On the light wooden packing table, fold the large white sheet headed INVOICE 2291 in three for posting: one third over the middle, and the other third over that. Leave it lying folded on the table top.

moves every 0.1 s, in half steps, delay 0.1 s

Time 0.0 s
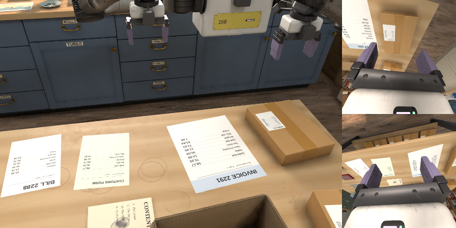C539 R481595457500600500598500520094e424585504 L587596441500600500598500520094e649584481

hold
B500497500
B500488500
B500477500
B500465500
B500455500
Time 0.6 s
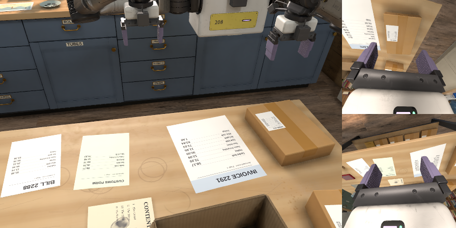C539 R472595456500600500598500520094e416585502 L578596439500600500598500520094e640585479

B500447500
B500441500
B499437501
B499435501
B500435500
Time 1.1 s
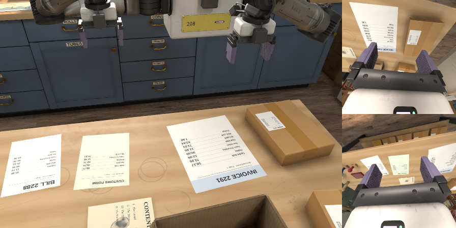C539 R440595449500600500598500520094e384585496 L546596433500600500598500520094e608584473

B500437500
B500442500
B500448500
B500456500
B500466500
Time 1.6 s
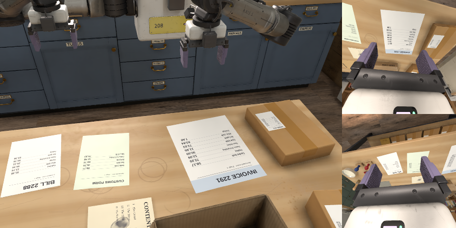C539 R410595443500600500598500520094e354585490 L516596427500600500598500520094e579584467

B499477500
B500488500
hold
hold
hold
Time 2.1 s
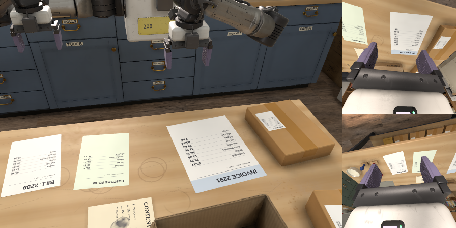C539 R404595441500600500598500520094e348585489 L511596425500600500598500520094e572584466

hold
hold
hold
hold
hold
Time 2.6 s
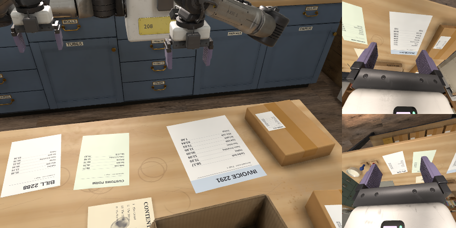C539 R404595442500600500598500520094e348585489 L510596425500600500598500520094e572584466

R503502498500498500500 L504504500500504500476
R528514481500484500500 L526524496500520500500e535492512
R554528466500470500500 L549548492500538500500e559480521
R569534459500464500500 L561556490500546500500e566486526
R571534458500462500500 L559558491500548500500e559490526
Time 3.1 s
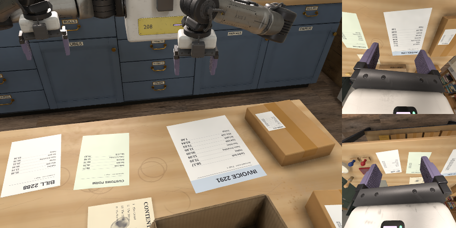C539 R414600436500600500593500538094e353586480 L519605424500600500600500496078e582582470

R566534459500462500500e540498446 L552558493500548500500e551496523
R565534460500462500500e541500448 L549558492500548500500e543512521
R566532459499462498500e546504448 L545556494500548500500
R569534459499464498500 L543556494500548500500
R567534460500464500500 L538554494500548500500
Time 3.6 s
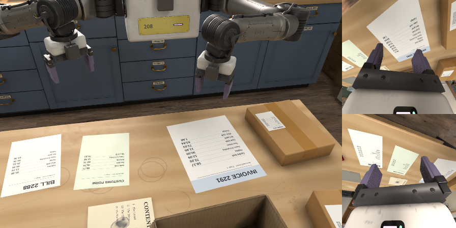C539 R432609425500600500573500568094e366587465 L532621422500600500588500452070e593586475

R566534459500462500500 L534556494500548500500
R566534459499462498500 L529556494500548500500
R566534459500464500500 L526554496500548500500
R566534459498464501500 L520554498500548500500
R568534458497462499500 L517554497498548501500
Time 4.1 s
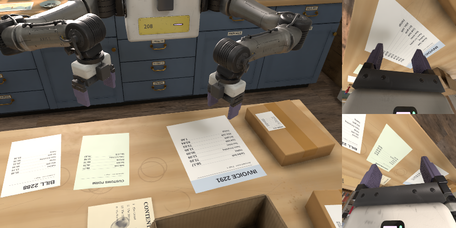C539 R451618413500600500545500589094e382591452 L540636421500600500558500418070e598595478

R566532459499462498500 L511554498498548501500
R566532459500464500500 L506554499500544500500
R566534459500464500500 L502554499500528500500
R566534459499462498500 L500554500
R566534459497462499500e569502476 L500552500
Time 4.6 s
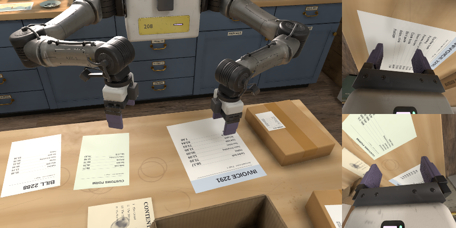C539 R469627402500600501511499599094e400595444 L541651421500600500530500405070e599602479

R567534460498464501500 L501546502
R566532459500464500500 L500534500
R561530462499466498500 L500522500
R539518475497478499500 L500510500
hold
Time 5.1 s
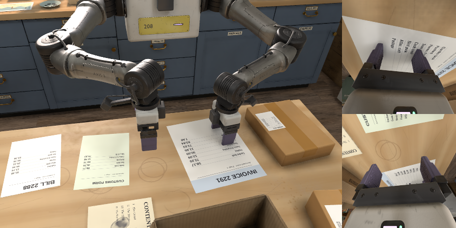C539 R485636393500600500480500598094e418597439 L542659421500600500530500405070e598606480

R497500499
hold
R500500500 L500502500
L500506500
L500510500
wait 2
R524514502 L491508508500502500500
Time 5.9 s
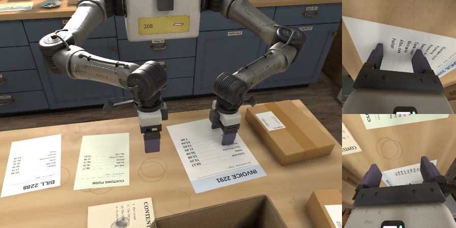C539 R485635393500600500480500598094e418597439 L541659421500600500530500405070e598606480

R549526501 L481508516500504500500
R559532502 L475506524500506500500
R558532503 L469506530500506500500
R558532503 L465506532500506500500
R558532501 L464506533500508500500
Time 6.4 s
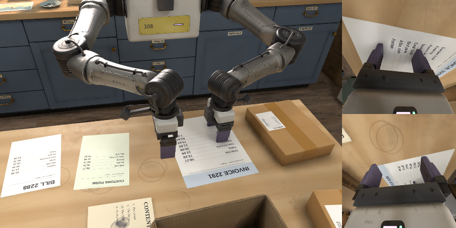C539 R498643393500600500480500598094e432601439 L536659425500600500526500404070e597607479

R558530501 L467506531500508500500
R558532503 L468506528500506500500
R558532503 L471506526500506500500
R552530502 L476506523
R533518501500500500500 L486506515
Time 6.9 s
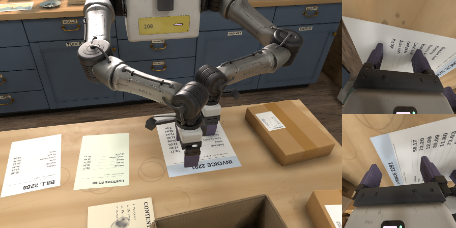C539 R514651393500600500480500598094e449604441 L528659432500600500520500402070e595608478

hold
L497506502
hold
R498502501
R500512504
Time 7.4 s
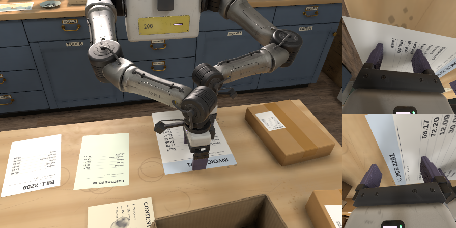C539 R517653393500600500480500598094e451605442 L527659433500600500520500402070e595608478

R499524510e495504499
R499526510502498499500e496508500
R499522505 L498504501500500500515
R499520503 L498488501
R499518503 L500470500
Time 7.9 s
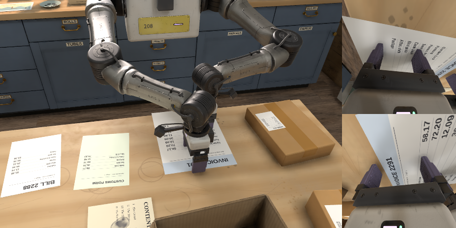C539 R517658395500600501479499598094e450607442 L526659433500600500520500402070e595608478

L501456497
L503456498500498500500
L514456501
R500508500500500500496 L529454502
R499508503 L542452501
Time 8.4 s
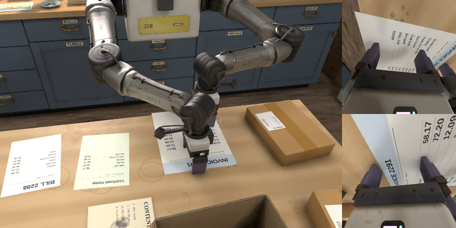C539 R517659395500600501479499598094e451607442 L528647433500600500521500402085e597602478

R499508505500500500491 L551454500
R500508507 L546460499
R498508508500500500493 L535466496
R498508508 L522478487503500501500
R498508508 L512484477505500501500
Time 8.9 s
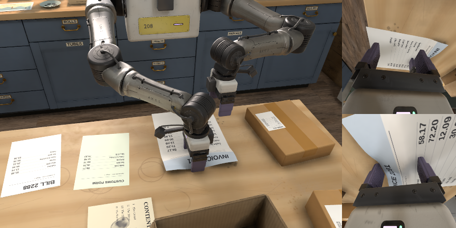C539 R517659396500600501479499598079e450607442 L540636432500600500521500402085e604597482

L506488466507500500500
L505492465507500500500
L504498479
R499508505500500500505 L501500495
hold
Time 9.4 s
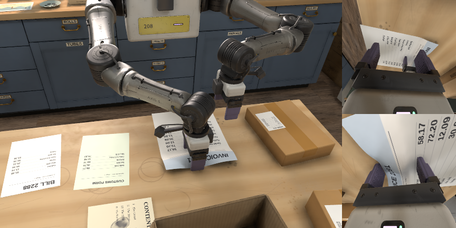C539 R517659396500600501479499598079e449608442 L541634424499600505521505402085e600596479

hold
hold
R500508500500500500497
hold
R498508501500500500496
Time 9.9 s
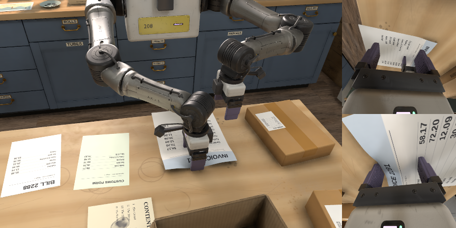C539 R517659396500600501480499598084e449608442 L541634425499600505521505402085e600596479

hold
hold
R499504503490500499500 L502500483503500501500
R499500503479500496496 L506498466
R498496504468500493500 L504496460504500502500e475486482
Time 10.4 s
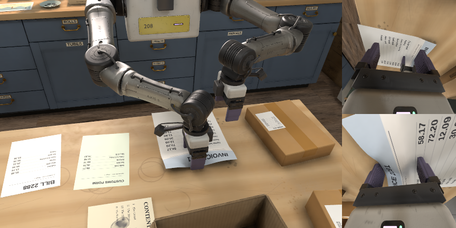C539 R517658397501600494479506598077e446608441 L542634421499600506521506402085e598595478

R498492504463500492500 L505498462505500501500e473488481
R497492506457500490500 L506498464504500500500
R498490508455500491497 L502500468504500500500
R497492511455500491500 L500500472505500501500
R497492511454500490500e462498499 L497502472505500501500
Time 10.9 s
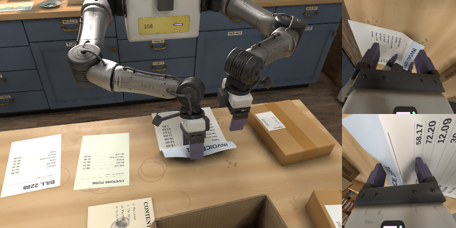C539 R516654398509590458481543588072e434607440 L543633411497599512520512403085e591593473

R495494512455500491500 L493502472505500501500
R495496512458500492500 L488504472505500501500
R497498511464500494500 L482504473507500500500
R497500511471500494500 L478504474507500500500
R498504508481500495500 L474504476505500501500
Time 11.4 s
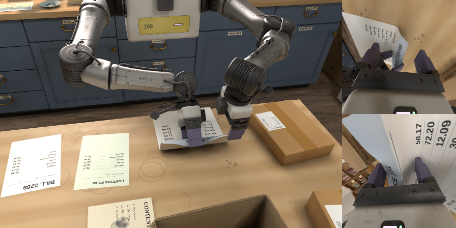C539 R516650401515570430486572568071e428608440 L540634403496598518520518404085e578593468

L476506479505500501500
L484504489
hold
R499508503
hold
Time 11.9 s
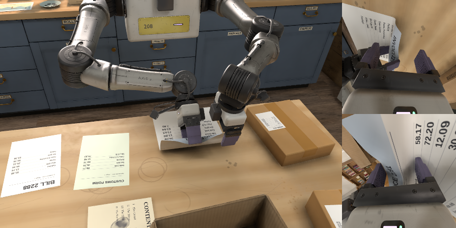C539 R516650401516567427486574565071e428608440 L536634400495598520520521404085e572593466

hold
hold
hold
L499502503
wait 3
L498520513503500501470
L495538524507500500500
L495542526507500500500
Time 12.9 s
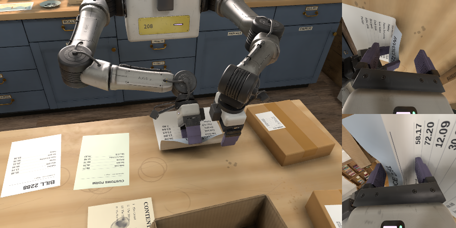C539 R516650401516567427486574565071e428608440 L536637402495598522520522405085e573596466

L496532521505500501500
L497526515
L497518511503500501500
hold
L499504503
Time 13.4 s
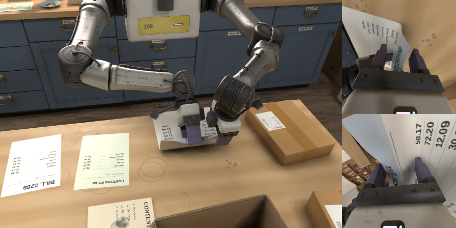C539 R516650401516567427486574565071e428608440 L535644406495597525520526406055e575600467

L499502503500500500460
L499502503500500500460
L499500503500500500460
hold
L498500501500500500460
L500500500500500500460
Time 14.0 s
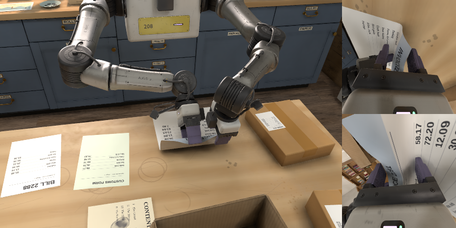C539 R516650401516567427486574565071e428608440 L535644406495597525520526406038e575600467

L501500502500500500467
hold
L499502503
hold
hold
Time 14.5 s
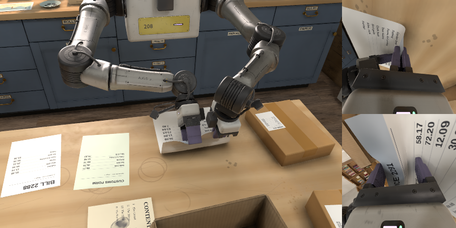C539 R516650401516567427486574565071e428608440 L535644406495597525520526406002e575600467

hold
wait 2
R498502501495500499512
R498496501489500497523
R499492498485500497500
R499490498485500497500
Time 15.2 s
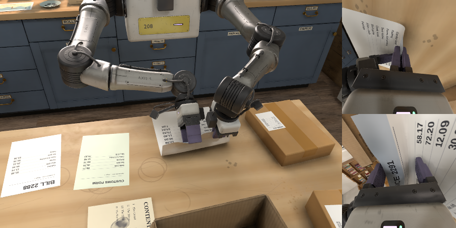C539 R516649401517562424487578561079e427608440 L535644406494597525520526406002e575600467

R498498501490500499500
hold
hold
hold
L502504496499498505500
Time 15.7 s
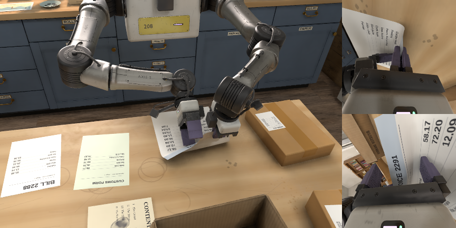C539 R516647401517557420488582556093e427608440 L535644406494597525520526405002e575600467

R498506501 L502506492497496511500
R499500505497498499500 L503506489498494513500
R495492512 L502506487498494513500
R480488521495498499500 L502508487496494514500
R465488527492498498500e462492502 L502506487496494514500
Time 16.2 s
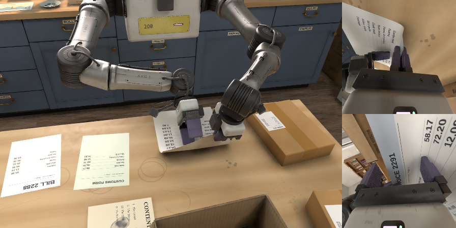C539 R515646403518556419488583555094e424608440 L536646403484596523521526406002e576602468

R458494532489500497500 L502504492
R461498528486500496500
R475508521490500499500
R491510512495500499500
R500510504497500499500
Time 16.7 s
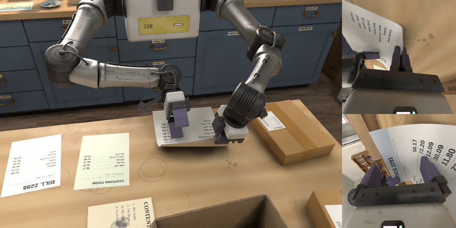C539 R506646410520548415489588547094e417609442 L536647402479595521522526406002e576603468

R500508500
hold
hold
L495500512482502497500e540498513
L493498523464504491500e572498527
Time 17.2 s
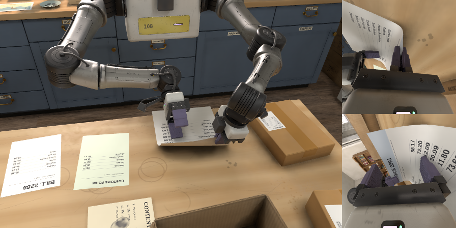C539 R506646410520547414489588546093e417610442 L536646402480597516522521405002e579603469

R501508502 L494498529459506489500e576496534
L493500527458506492500
L493500527458506492500
L493500527460506491500
L493500527461504493500
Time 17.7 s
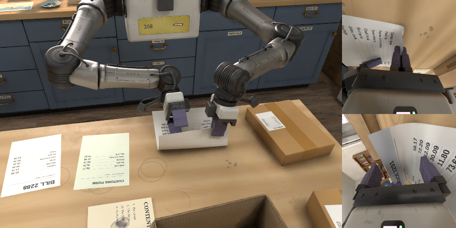C539 R506646410520547414489588546092e417610442 L534646410490597479517480403002e596603478

L493502527462502495500
L494506529462500495500
L496508528462500495500
L497508530462500495500
L497510530464500494500
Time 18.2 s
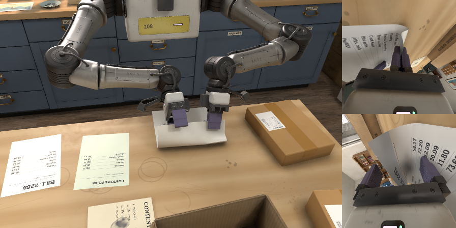C539 R506646410520547414489588546092e417610442 L532647417495584445514446417002e605606485

L497510530466500494500
L495512531467500496500
L496512528467500496500
L495514526469500495500e505526513
L497512523479500496500
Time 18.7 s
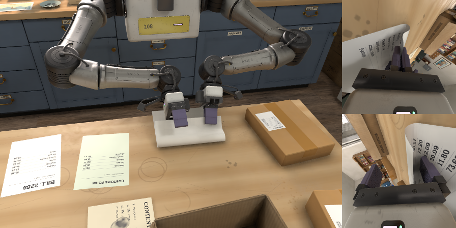C539 R506646410520547414489588546092e417610442 L531650425499563422511423437002e608614490

L498512520490500499500
L497512515495500499500
L499510510
L500506507
hold
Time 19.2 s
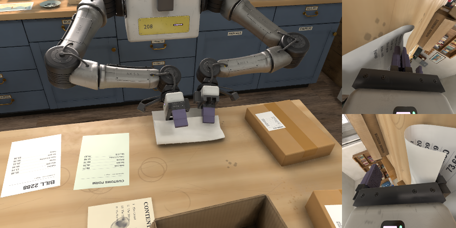C539 R506646410520547414489588546093e417610442 L530653428499558419510419442002e608617491

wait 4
L503500501
hold
hold
hold
R493498511500508500500
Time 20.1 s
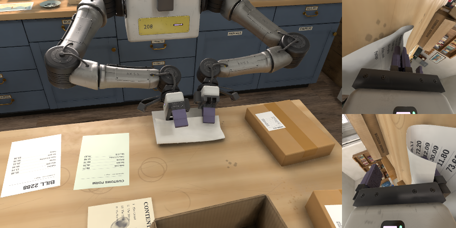C539 R506646410520547414489588546092e417610442 L531653428499559419510419442002e608617491

R486488524500516500500
R483480542503512501500
R479478554505504501500e493490500
R471480561508502502500e484488500 L499502498
R468480560513500502460e480490502 L499504498503500501500
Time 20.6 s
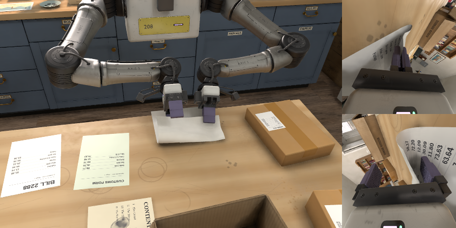C539 R502642420514549414492587549094e416609442 L531653429499559419510419442002e608617491

R473470544523500503460e477478500 L499506498505500501500
R477460520533500504460e477470500
R481458507536500506500e478466499 L500502496504502500500
R483466503538496510460 L500504496504502500500
R488484491539470523460 L499504498505500501500
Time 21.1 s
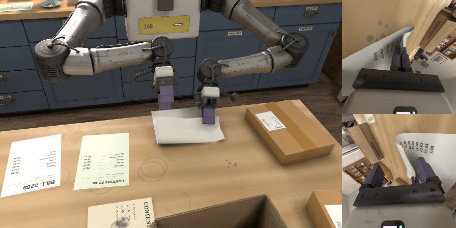C539 R495633428511570430488571569072e410602442 L531654428499562421510422438002e608616491

R490500476539440535460 L500504500
R494508455539426542460 L499502498
R496510442539424542460
R499512443540424541500
R499514452538424540500
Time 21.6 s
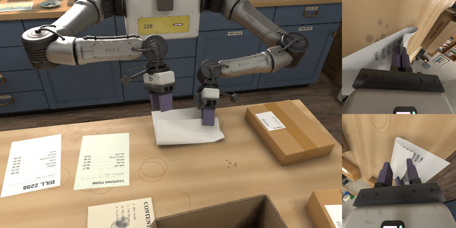C539 R493634418511594468429530564027e408592441 L530655427498563423510423437002e608616490

R502516464528430528500
R504520475517440513500
R501528481514444508500
R500536484514444508500
R502540487513444506500
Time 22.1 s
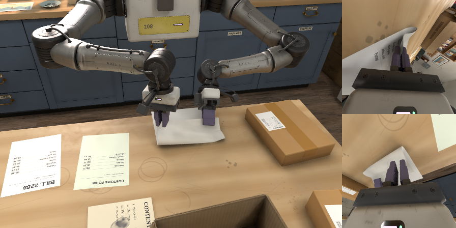C539 R493640409503600493401504514009e415594440 L530655428498563423510423437002e608616490

R502540492512450505500
R501526497506468503500
hold
hold
R499500498
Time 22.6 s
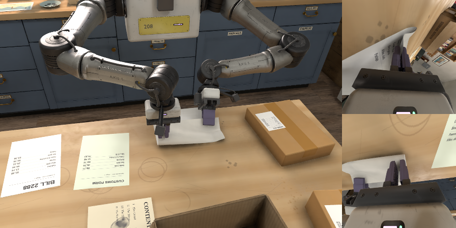C539 R494646408500600500401500484009e418597439 L530655428498563423510423437002e608616490

hold
hold
R502526499500498500500
R504552495500496500500
R505558497501494502500
R503550498e508518502
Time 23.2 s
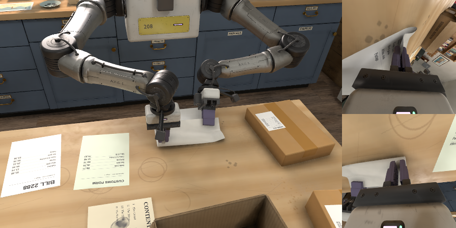C539 R494653407500600500402500483009e420601440 L530655428498563423510423437002e608616490

R501542497500498500500
R499530498
R498524501500500500497
R497520502
R497500502
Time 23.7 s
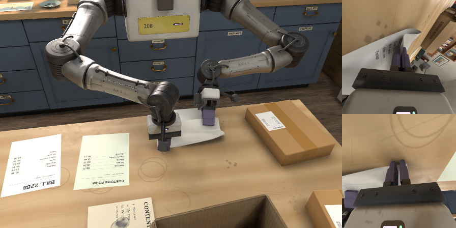C539 R495659407500600501402500481009e420603440 L530655427498563423510423437002e608616490

R501478502
R516460504497500499507
R531458505
R541480506500500500500
R540506509
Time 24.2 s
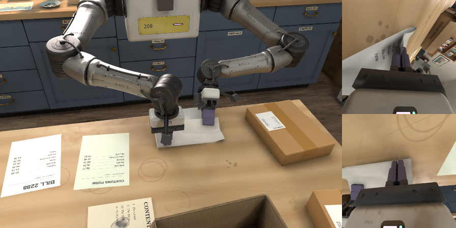C539 R499652408500600500402500481006e424600439 L530655427498563423510423437002e608616491

R526530508
R508542502
R499542498e505516501
R500532500
R498524501
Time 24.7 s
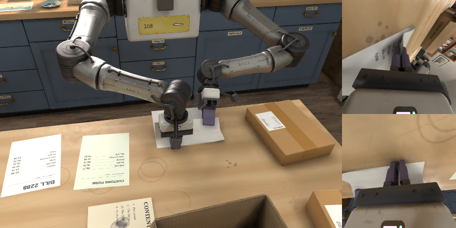C539 R503659409500600500402500481008e428603439 L530655427499563423510423437002e608616490

R499520503
R499500503
R501478502
R515460503
R530458503
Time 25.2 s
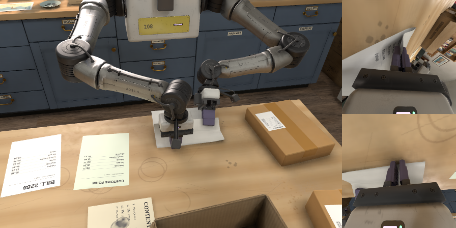C539 R503656409500600501402500481008e429601439 L530655428498563423510423437002e608616491

R541480506
R540506509
R526530508
R508542502
R499542498
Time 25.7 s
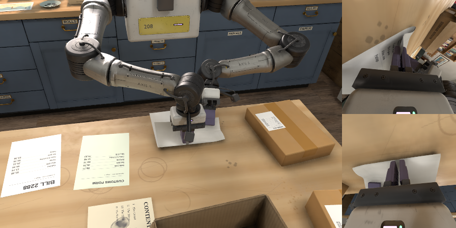C539 R512656411500600500402500481008e436603439 L531655428498563423510423437002e608616490

R500532500
R498524501e498504501
hold
R498524501
hold
